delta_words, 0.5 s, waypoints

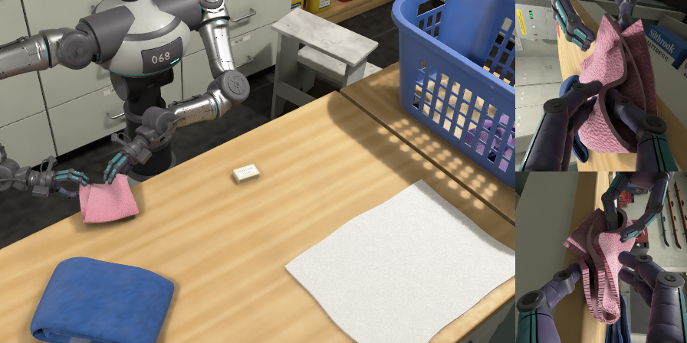R -327 1057 981, 99 14 -4, 14 -99 0, 27, tips 0 -20 96, 8 18 97, -8 18 97. L -267 1040 993, -56 36 -75, 21 93 28, 2, tips 0 9 98, 8 -4 98, -8 -3 99. Camera 1076, 4 71 70, 100 -5 0

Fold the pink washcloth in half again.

R up 4 tipaway 0 open 19t500489500i500511500m500511500 L right 4 up 11 away 1 tipaway 5 tipleft 11 close 1t500478487i500515492m500518490
